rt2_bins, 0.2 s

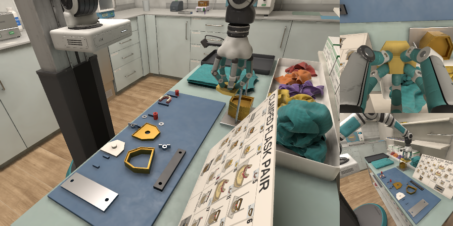R 703 -124 211, -1 -1 -100, 90 44 -2, 29, tips 0 -24 146, 22 -7 146, 12 16 146, -13 19 146, -19 -6 146. Base. Camera 739 -759 496, -31 78 -54, 94 35 -4

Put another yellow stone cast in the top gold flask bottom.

0 144 167 139 129 128 130 233 128 128 128 128 128 128 128 128 128 128 128 128 128 128 128 128 128 128
